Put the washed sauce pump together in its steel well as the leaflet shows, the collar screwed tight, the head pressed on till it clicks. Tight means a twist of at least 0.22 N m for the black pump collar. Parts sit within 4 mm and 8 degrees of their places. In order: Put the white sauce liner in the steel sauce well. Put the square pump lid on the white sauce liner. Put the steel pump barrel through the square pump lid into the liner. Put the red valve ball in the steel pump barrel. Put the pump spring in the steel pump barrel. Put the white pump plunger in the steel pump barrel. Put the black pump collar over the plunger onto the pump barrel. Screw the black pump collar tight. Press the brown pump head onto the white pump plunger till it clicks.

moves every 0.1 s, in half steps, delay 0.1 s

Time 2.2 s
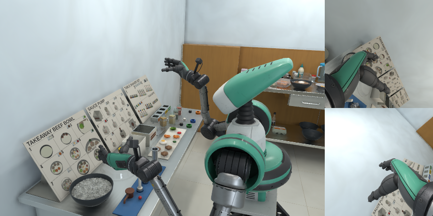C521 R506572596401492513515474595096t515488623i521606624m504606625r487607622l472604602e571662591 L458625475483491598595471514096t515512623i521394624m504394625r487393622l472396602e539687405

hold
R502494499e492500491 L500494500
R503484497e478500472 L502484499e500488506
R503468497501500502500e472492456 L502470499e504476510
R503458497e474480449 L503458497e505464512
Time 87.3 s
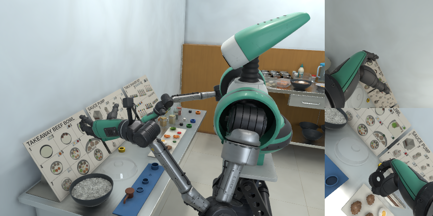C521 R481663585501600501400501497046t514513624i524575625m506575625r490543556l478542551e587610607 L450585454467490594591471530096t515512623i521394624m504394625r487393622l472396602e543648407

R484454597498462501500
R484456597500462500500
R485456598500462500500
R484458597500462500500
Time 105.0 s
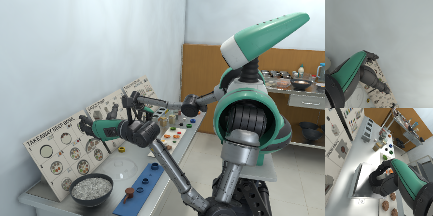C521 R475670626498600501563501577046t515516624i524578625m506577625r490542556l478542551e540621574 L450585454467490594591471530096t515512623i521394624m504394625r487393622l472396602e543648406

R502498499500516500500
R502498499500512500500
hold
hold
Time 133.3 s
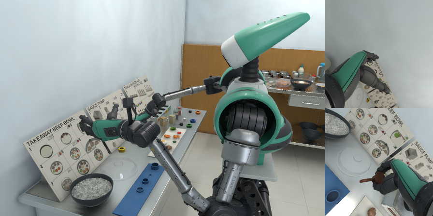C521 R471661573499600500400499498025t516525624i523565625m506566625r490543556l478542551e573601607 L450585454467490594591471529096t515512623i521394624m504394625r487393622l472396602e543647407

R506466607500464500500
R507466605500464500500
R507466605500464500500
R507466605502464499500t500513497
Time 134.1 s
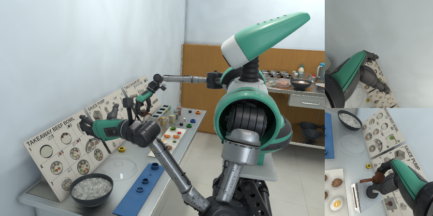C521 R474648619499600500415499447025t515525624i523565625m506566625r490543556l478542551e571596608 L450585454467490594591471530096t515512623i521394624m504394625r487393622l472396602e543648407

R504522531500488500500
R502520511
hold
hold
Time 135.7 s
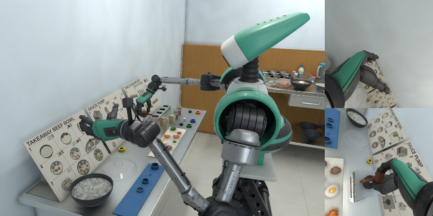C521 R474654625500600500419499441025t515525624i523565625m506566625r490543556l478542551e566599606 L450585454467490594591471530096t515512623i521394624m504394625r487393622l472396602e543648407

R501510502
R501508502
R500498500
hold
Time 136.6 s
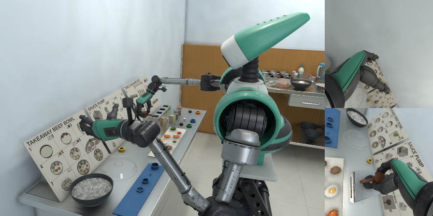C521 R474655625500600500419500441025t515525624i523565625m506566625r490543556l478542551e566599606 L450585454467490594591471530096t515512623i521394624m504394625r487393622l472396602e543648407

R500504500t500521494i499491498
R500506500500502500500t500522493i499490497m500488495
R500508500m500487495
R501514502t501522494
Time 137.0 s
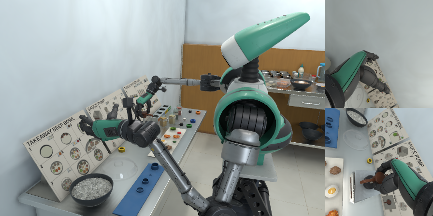C521 R474656625500600500418499442024t514526624i524564625m506566625r490543556l478542551e566599606 L450585454467490594591471530096t515512623i521394624m504394625r487393622l472396602e543648407

R501518502t502522494
R500520500
R500522500
R501524502500500497500
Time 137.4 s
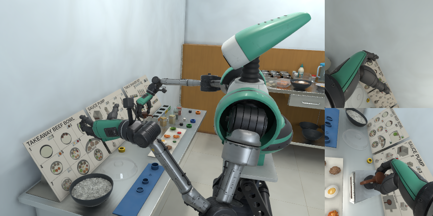C521 R474657625499600500418499442024t514526624i524563624m507565625r490543556l478542551e566600606 L450585454467490594591471529096t515512623i521394624m504394625r487393622l472396602e543648407

R500522503
R501520502
Rt504523493i499492498m499488496
R501516502
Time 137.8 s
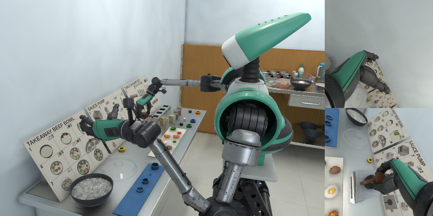C521 R474658625499600500418499442024t514526624i524563624m506565625r490543556l478542551e565600605 L450585454467490594591471529096t515512623i521394624m504394625r487393622l472396602e543648407

R500510503
R501502502
R501496502
hold
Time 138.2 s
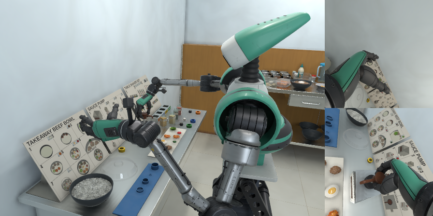C521 R474657625500600500418500442024t515526624i524564625m506565625r490543556l478542551e566600606 L450585454467490594591471530096t515512623i521394624m504394625r487393622l472396602e543648407

hold
hold
hold
R500498500
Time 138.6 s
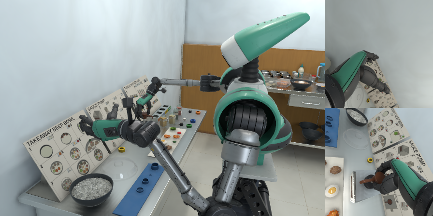C521 R474657625500600500418500442024t516526624i524564625m506565625r490543556l478542551e566600606 L450585454467490594591471530096t515512623i521394624m504394625r487393622l472396602e543648407

R500496500
hold
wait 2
Rt501511498i499495499m500494498
R500496500t500499500i500499500m500499500
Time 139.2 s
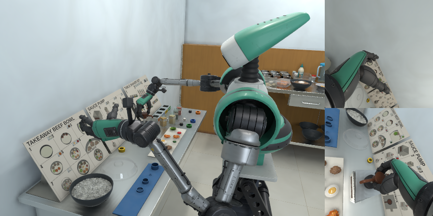C521 R474657625500600500418500442024t516526624i524564625m506565625r490543556l478542551e566599606 L450585454467490594591471530096t515512623i521394624m504394625r487393622l472396602e543648407

Ri500501500m500501500
R500496500t500499500i500502500m500502500
Rt500499500i500503500m500502500
R502494499t500498500i500503500m500503500
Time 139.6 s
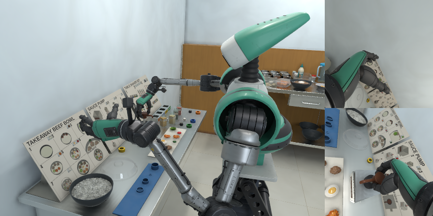C521 R474656625500600500418500442029t515523624i524566625m506567625r490543556l478542551e566599606 L450585454467490594591471530096t515512623i521394624m504394625r487393622l472396602e543648407

R502478499t500493500i500509500m500509500r500499504l500499503
R504462499499502498500t500490500i500513500m500512500
R516450491490514495500i499510500r500498507l501498506
R530446479481528490500m500505500l500499503
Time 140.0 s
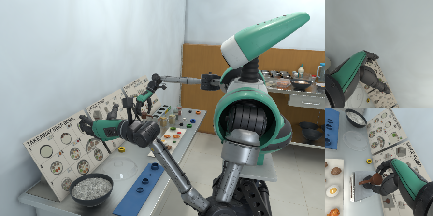C521 R475649624502600497416500445050t515514624i524579625m506579625r490541560l478540555e568597607 L450585454467490594591471530096t515512623i521394624m504394625r487393622l472396602e543648407

R546450470475540487500r500500503l500500503
R556460464471544488500i500501500r500500502l500500502
R561464460467544489500r500500502
R561464460467542492500
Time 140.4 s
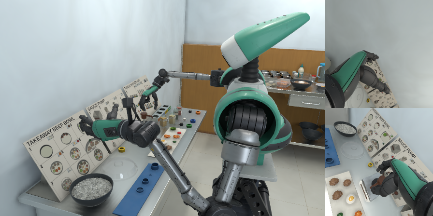C521 R486640617506597477404500473053t515513624i524581625m506581625r490541564l478540558e585592612 L450585454467490594591471529096t515512623i521394624m504394625r487393622l472396602e543648407

R550466467473534494500r500500502l501500501
R539472474482524497500
R519482486490512498500
R506494495l500499501
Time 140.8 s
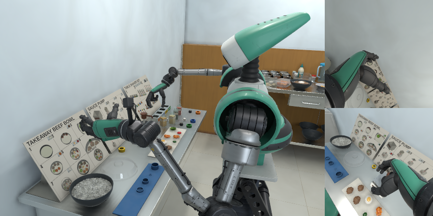C521 R494634611503593464400500490053t515513624i524581625m506581625r490541566l479540559e596586612 L450585454467490594591471529096t515512623i521394624m504394625r487393622l472396602e543648407

hold
hold
hold
hold
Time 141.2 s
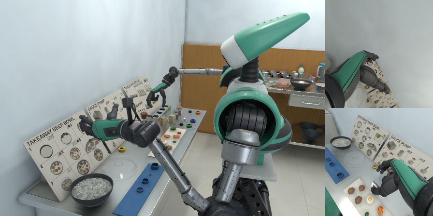C521 R494634610504593463400500491053t515513624i524581625m506581625r490541566l479539560e597585612 L450585454467490594591471530096t515512623i521394624m504394625r487393622l472396602e543648407

hold
hold
hold
hold
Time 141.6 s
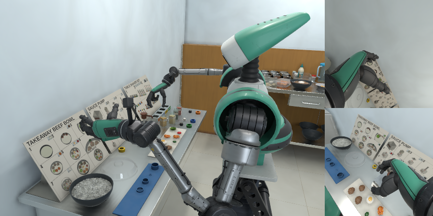C521 R494634610504593463400500491053t515513624i524581625m506581625r490541566l479539560e597585612 L450585454467490594591471530096t515512623i521394624m504394625r487393622l472396602e543648407

hold
hold
hold
hold
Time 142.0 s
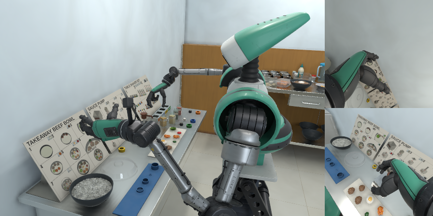C521 R494634610504593463400500491053t515513624i524581625m506581625r490541566l479539560e597585612 L450585454467490594591471530096t515512623i521394624m504394625r487393622l472396602e543648407

done
